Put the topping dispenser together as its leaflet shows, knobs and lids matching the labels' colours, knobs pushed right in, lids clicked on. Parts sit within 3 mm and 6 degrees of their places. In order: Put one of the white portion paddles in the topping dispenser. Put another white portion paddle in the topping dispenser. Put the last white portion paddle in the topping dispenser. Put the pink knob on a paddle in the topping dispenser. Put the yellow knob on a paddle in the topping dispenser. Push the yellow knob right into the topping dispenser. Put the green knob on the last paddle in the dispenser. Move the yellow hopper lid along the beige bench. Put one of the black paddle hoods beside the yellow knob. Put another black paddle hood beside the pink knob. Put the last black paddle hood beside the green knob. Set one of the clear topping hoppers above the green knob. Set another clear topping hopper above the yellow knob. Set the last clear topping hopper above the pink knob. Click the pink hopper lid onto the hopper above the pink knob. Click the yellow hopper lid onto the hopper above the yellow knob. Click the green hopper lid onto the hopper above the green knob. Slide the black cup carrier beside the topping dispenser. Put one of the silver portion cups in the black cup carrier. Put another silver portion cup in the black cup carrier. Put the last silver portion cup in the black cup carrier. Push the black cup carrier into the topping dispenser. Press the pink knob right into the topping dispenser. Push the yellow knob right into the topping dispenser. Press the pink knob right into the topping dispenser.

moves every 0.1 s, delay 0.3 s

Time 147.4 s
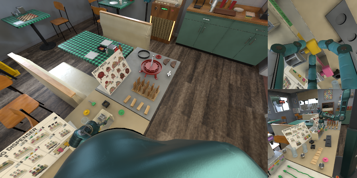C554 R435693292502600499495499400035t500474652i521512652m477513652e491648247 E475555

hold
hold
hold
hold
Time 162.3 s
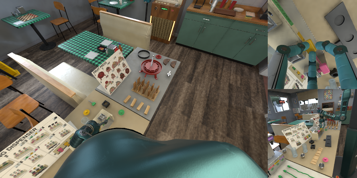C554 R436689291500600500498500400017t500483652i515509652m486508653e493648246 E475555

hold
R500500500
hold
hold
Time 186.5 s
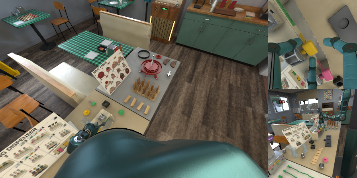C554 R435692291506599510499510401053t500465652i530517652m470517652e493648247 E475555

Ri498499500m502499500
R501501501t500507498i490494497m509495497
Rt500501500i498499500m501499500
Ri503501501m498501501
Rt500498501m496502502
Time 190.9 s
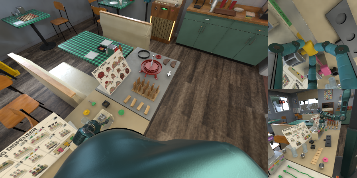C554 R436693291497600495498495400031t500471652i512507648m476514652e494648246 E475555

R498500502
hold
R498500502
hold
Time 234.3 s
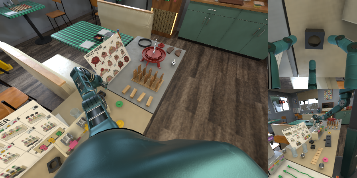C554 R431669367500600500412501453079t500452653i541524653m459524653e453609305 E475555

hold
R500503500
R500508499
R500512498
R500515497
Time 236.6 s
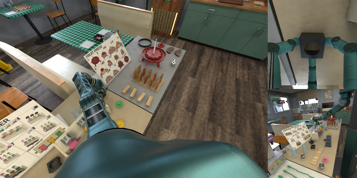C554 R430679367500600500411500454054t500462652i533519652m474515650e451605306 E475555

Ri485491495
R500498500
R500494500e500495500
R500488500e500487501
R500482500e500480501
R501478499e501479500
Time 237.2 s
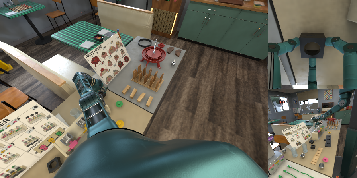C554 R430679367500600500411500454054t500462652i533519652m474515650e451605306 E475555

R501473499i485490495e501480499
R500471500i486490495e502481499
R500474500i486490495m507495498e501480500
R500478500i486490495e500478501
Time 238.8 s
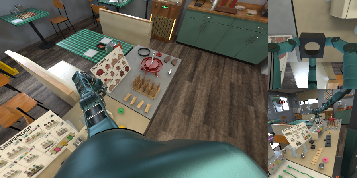C554 R430677367500600500411500454054t500462652i533519652m474515651e452606306 E475555

Ri487488495m507495497e500492501
Rt500512497i487488495m507495497
Ri487488496m507495498
Ri487488496m507495498
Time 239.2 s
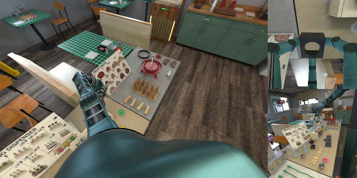C554 R430679367500600500411500453054t500462652i533519652m474515651e451605306 E475555

Ri487488495m507495497
R500499499i487488495m507495497
R499499497500498500500i488488495m506495497
R498499493500495500500i487488495m506495498
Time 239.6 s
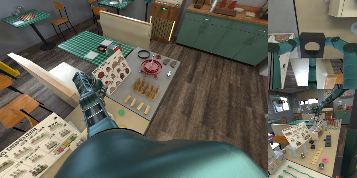C554 R430679367500600500411500454054t500462652i533519653m474515651e451605306 E475555

R497498488500492500500i487488495m506495498
R496497483500488500500i487488495m507495498
R495496478499485500500i487488495m507495498
R495496475499484500500i487487495m507495498
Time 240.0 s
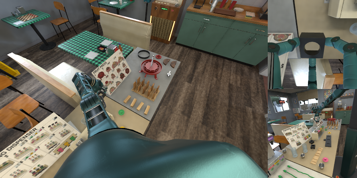C554 R430679365500600500413500451054t500462652i532519652m474515651e452609304 E475555

R495496474500483500500i488488496m506495498
R495496475500483500500i488488496m506495498
R494496477500483500500i488488496m506495498
R494497477500483500500i488488496m505496498
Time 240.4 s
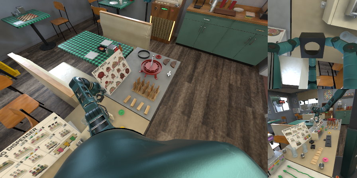C554 R427677356500600500425500434054t500462652i532519652m474515651e456622294 E475555

R496498475500483500500i488488496m505496498
R498499474499483500500t500511497i489488496m505496498
R499500475499483500500i489488496m505496498
R499501476500483501500i488488495m505496498
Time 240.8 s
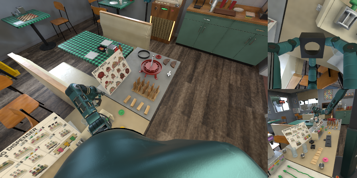C554 R425676346500600500444501417054t500462652i533519653m474515651e459630284 E475555

R500501476500483501500t500512497i488487495m505496498
R500501476500483500500i488487495m505495498
R499500476500483500500i488487496m506495498
R499500474499483500500i488487496m505495498
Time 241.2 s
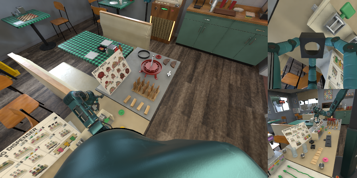C554 R425676335500600500467500405054t500462652i533519653m473515651e464637275 E475555

R499501474499483500500i488487496m505495498
R499502474500483500500i488487495m505496498
R499502475500483501500i489487495m505496498
R499501476499483501500i489487495m505496498
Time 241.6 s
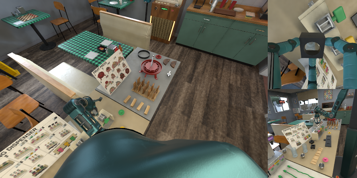C554 R424676323500600500496500400054t500462652i533519653m473515651e471642265 E475555

R499501475499484500500i489487496m505496498
R499502475500484500500i488487495m505495498
R499504476500484500500i488486495m505495498
R500505478499486500500i488486495m505495498
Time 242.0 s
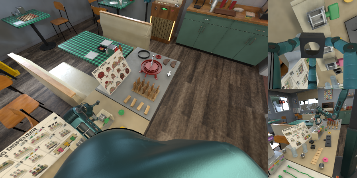C554 R424676313499600500519500402054t500462652i532519652m473515651e476644260 E475555

R500507481499489501500i488486496m505495498
R499509486500491501500i488486496m505495498
R500509490500494500500i488486496m505495498
R500508494500497500500i488486495m505495498
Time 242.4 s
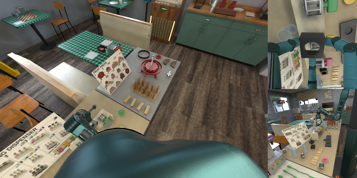C554 R424678302500600500542500409054t500462652i532519652m473515651e483647253 E475555

R500507497i489487495m504496498
R499506499i489487495m504496498
R500504500i489487495m504496498
R500503500i488486495m505495498
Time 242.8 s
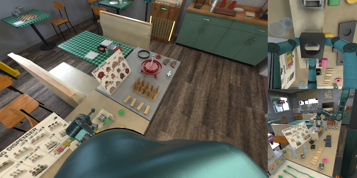C554 R423682298499600500549500413054t500462652i532519653m474515651e486647251 E475555

Ri488486495m505495498
Ri488486495m505495498
Ri488486496m505495498
Ri488486496m505495498
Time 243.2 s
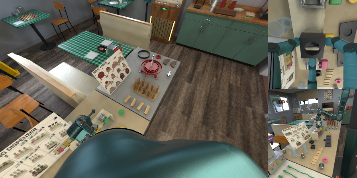C554 R423684298499600500549500413054t500462652i532519652m473515651e486647251 E475555

Ri488486495m505495498
R500501499i488486495m505495498
R500503499i488486495m505495498
R500504499i488486495m505495498
R500504499i488486495m505495498
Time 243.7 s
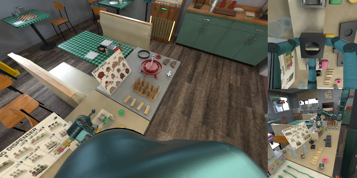C554 R423684298499600500549500413054t500462652i532519652m473515651e486647251 E475555

R499504500i488486495m504495498
R500504500i488486495m504495498
R500503500i488486495m504495498
R500503500i488487495m504495498
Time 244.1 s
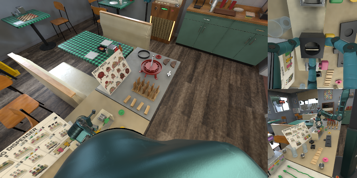C554 R423686298499600500549500413054t500462652i532519652m473515651e487647251 E475555

R499503499i488487495m504495498
R499503499i488487495m504495498
Ri488487495m504495498
R500502499t501513497i488486496m504495499
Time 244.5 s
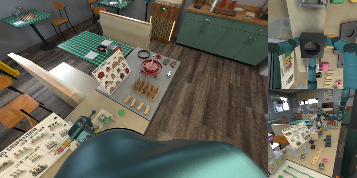C554 R423687298499600500549500413054t500462652i532519652m473515651e487647250 E475555

Rt501512497i488486496m504495499
Ri488487496m504495499
Ri488486495m504495498
Ri488486495m504495498
Rt501512497i487486495m504495498
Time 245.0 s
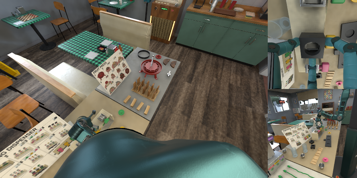C554 R423687298499600500549501413054t500462652i532519652m474515651e487647250 E475555

R500503500t501512497i488487496m503495499
Rt501512497i488487496m503495499
Rt501512497i488487496m503495499
R500504500t501512497i488487496m504495499
Rt501512497i488487496m504495498
R500505500t501512497i488487496m504495498
Rt501512497i488487496m504495498
Rt501512497i488487496m503495499
Rt501512497i488487496m503495499
Rt501512497i488487496m503495499
Rt501512497i488487496m504495499
Rt501512497i488487496m504495499
Rt501512497i488487496m504495499
R500504500t501512497i488487496m504495499
Rt501512497i488487496m504495499
R500503500t501512497i488487496m504494498
Rt501512497i488487496m504494498
R500502500t501512497i488487496m503494498
Rt501512497i488487496m503494499
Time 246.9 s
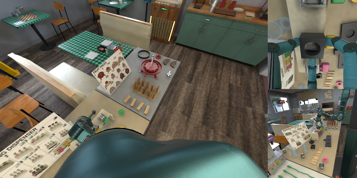C554 R423687298499600500549501413054t500462652i532519652m474515651e487647251 E475555

Rt501512497i488487496m503494499
Rt501512497i488487496m503494499
Rt501512497i488487496m504494498
Rt501512497i488487496m504494498
Rt500508498i492492498m502496499
Rt500502500i498498500m500499500
Rt500499500i501500500m499500500
Rt500499500i501501500m499501500
Rt500498500i501501500m498501500
R500501500500499500500t500498500i502501500m497502500
Rt500493500i505503500m491505501
Rt500494500i506503500m491505501
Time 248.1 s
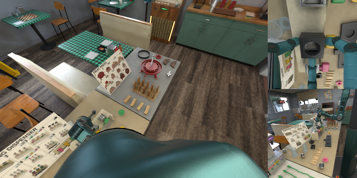C554 R423687298499600500549500413057t500460652i534520653m473516651e487647250 E475555

Rt500497500i503502500m492505501
hold
hold
hold
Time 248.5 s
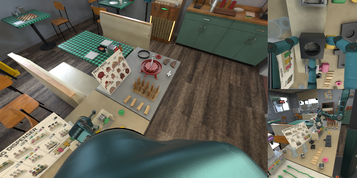C554 R423688298499600500550500413069t500455652i538522653m466520652e487647250 E475555

R501497500
R501493500m499501500
R499489497500499500500
R495485493500497500500t500499500i501500500
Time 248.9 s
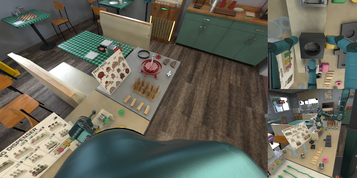C554 R423687298499600500550500413073t500455652i539523653m462522652e487647250 E475555

R488485483500493500500
R482487473500490499500
R476490464500487499500
R471494459500484500500m499501501
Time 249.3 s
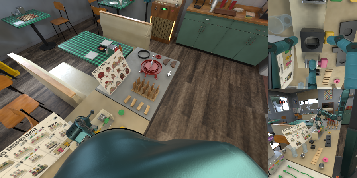C554 R422682296499600500553501415074t500455652i539523653m461522652e486647251 E475555

R469499456499483500500
R467502455499484500500
R466505455499484500500
R466507455499485500500t500499500
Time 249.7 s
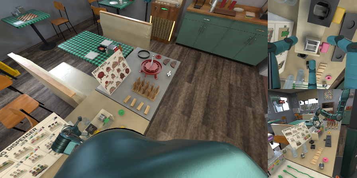C554 R409679277500600500572500430075t500454652i540523653m460523653e481646250 E475555

R468510456499486500500
R470513460499487501500
R475520467499488501500
R481528475500491501500
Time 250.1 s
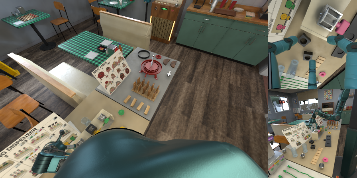C554 R397681260501600500584500446076t500454652i540523653m460523653e474645248 E475555

R487535484500494501500
R492539491499496501500
R497539497499497501500
R499535501
